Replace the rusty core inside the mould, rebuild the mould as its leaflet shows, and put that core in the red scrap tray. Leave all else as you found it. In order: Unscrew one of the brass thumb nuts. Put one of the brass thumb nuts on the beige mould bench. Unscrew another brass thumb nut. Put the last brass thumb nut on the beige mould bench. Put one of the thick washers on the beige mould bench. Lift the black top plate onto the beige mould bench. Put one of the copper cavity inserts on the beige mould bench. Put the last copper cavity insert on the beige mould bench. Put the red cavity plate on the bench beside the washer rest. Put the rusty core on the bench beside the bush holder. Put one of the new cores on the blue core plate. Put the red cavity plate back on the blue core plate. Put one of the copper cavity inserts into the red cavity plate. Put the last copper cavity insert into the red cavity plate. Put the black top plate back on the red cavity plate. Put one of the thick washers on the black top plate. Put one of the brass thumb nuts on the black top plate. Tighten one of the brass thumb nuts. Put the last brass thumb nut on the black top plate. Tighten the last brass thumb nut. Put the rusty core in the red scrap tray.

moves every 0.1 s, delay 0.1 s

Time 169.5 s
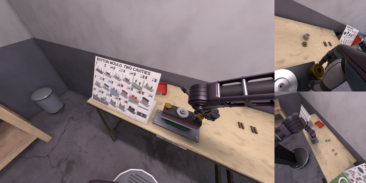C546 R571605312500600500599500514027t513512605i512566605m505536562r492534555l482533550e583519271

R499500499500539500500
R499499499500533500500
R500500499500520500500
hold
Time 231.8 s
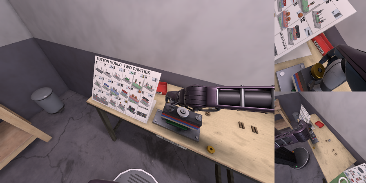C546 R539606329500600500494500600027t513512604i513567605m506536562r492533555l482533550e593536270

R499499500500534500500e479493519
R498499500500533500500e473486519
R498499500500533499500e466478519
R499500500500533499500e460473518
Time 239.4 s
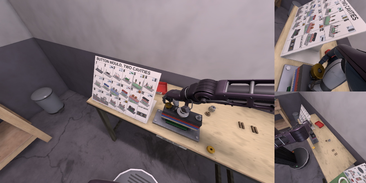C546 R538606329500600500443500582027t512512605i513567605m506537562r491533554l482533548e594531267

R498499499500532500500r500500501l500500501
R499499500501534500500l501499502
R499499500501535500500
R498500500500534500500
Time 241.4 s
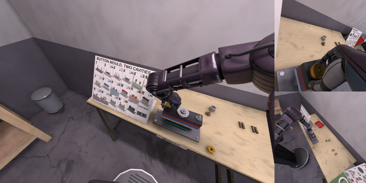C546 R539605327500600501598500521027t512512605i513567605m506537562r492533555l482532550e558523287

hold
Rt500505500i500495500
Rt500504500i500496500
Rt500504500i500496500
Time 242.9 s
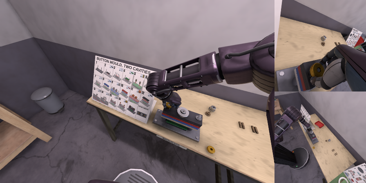C546 R539605327500600501598500522016t513521605i513560605m506537556r492533551l483532546e558523287

Rt500509498i501491498
R499500500499496500500m500501498r500501498
R499500500499487500500t501509498l500501499
R499500500500478500500m500501499
R499500500501473500500i501491498r500501499l500501499e510490492
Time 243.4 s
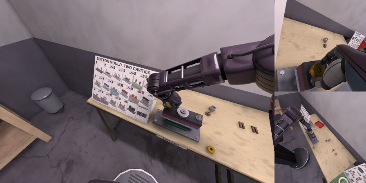C546 R540605328500600500595500531016t513521604i512560605m506538553r492535548l482534544e559523287

R499500500500472500500t501508498i501492498
R499500500500473500500t500506499i501494499
R499500500500473500500m500499501
R499500500500472500500r500500501l500500501e523502490
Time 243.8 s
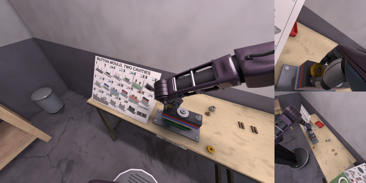C546 R540606328500600500578500563016t513521604i512560605m506538553r492535547l482535543e563520284

R498500500500472500500m500500501e531511490
R498501500500472500500e536518490
R499501500500473501500i502492499m500500501
R499500500500473500500t501508498i502490498
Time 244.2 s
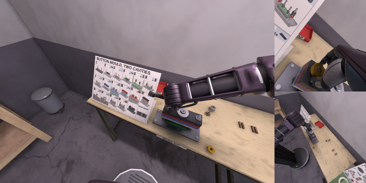C546 R539606328500600500549500587016t512521604i512561605m506538554r492535548l482535544e574523280

R498500500500473500500t501510498i502489498m500500499r499501499l500500499
R498500500500473500500t501511497i502488497
R498500500500473501500t501510498i501489498
R498500499500472501500t502511497i502488497r500500499e519506486
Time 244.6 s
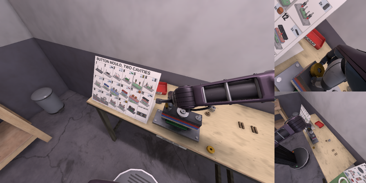C546 R539606329500600500516500599015t512521604i512560605m506537553r491536548l482535543e582524275

R498500499500472500500t502513497i502487497e520509486
R498500499500473500500t502514496i503485496e519511488
R498500499500473500500e517512489
R497500499500472500500e515512491
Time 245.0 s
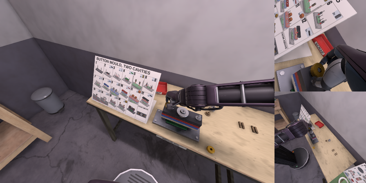C546 R539606329500600500480500598015t512521604i512560605m506537553r491536547l481535543e589527270

R497501499500472500500e512512493
R497501499499473500500e507506496
R497500499500477500500
R498500499500486501500
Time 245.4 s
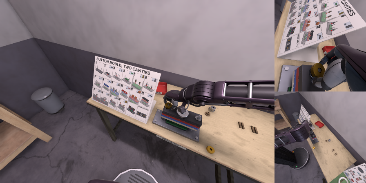C546 R538606329500600500446500584015t511521604i513560605m506537553r491536547l481535543e593531267

hold
hold
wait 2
Rt504514497m500500499
hold
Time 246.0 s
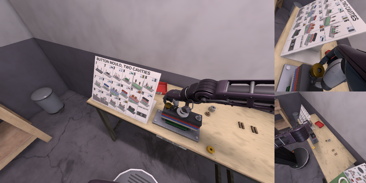C546 R538606329499600501439499579015t512521604i513560605m506537553r491536547l481535543e594531267

hold
R498499499500500500500
hold
R498500499
hold
Rt502511498i501490498
Rt500503500i500497500
Rt500499500i500501500
Rt500497500i500503500
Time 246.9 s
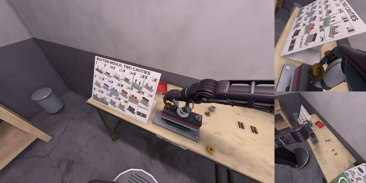C546 R538606329499600501439499579017t512520605i513560605m506537552r491536547l481535543e594532267

Rt501494500i501505500m500500501
Rt501492500i500507500m500499505r500498502l500499503
Rt501495500i500503500m500498506r500498505
Rm500499506r500499504l501499505
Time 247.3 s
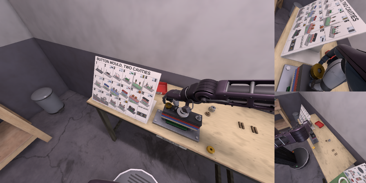C546 R538606329499600501439499579026t512513605i513567605m506537556r491535548l481534545e594532267

R499500500500503499500m500500505
R498500499499514499500r500500502l501499503
R497500498499525499500l500500501
R497499499500532500500r500500502l500500501
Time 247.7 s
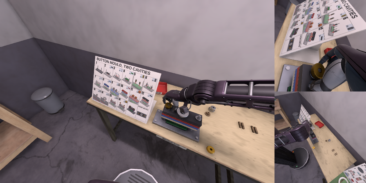C546 R538606329500600500448500585027t513512605i513566605m506536561r491534553l482533549e593531267

R498499500501534500500r500500502l500500501
R499499500500534500500m500500501
R499499500500534500500r500500502
R498500500500533500500r500500501
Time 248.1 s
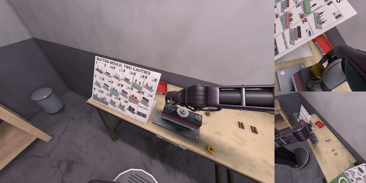C546 R539606329500600500489500599027t513512605i513566605m506536562r491534555l482533550e593534269

R498500500500534500500
R498500500500533500500e478496519
R498500500500533500500e470484519
R499500500500533499500e463476519
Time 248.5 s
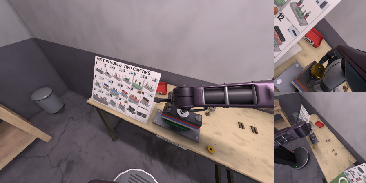C546 R539606329499600500533500594027t513512605i513566605m506536562r491534555l482533550e587535276

R499500499500534499500e459474517
R498499499500534499500e456474515
R498499500500534500500e458479512
R499499500500534500500e459483511
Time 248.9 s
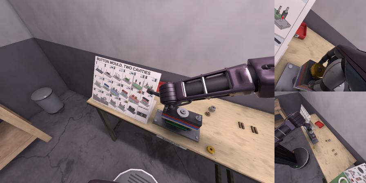C546 R539606328500600500570500571027t513512605i513566605m506536563r491534555l482533550e573526282

R499499500500533499500
R499499500500533499500
R499500499500530500500
R500500499500520500500
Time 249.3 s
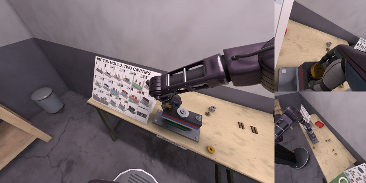C546 R540606328500600501594500534027t513512605i513566605m506536563r491534555l482533550e561522286

hold
hold
Rt500505500i500495500
hold
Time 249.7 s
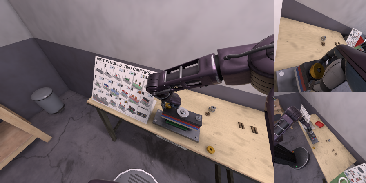C546 R540606328500600500598500522027t513512605i513566605m506536563r491534555l482533550e558524288

R499500500t500505500i500495500
Rt500504500i500496500
Rt500504500i499500500
Rt500504500i500501500
Rt500502500
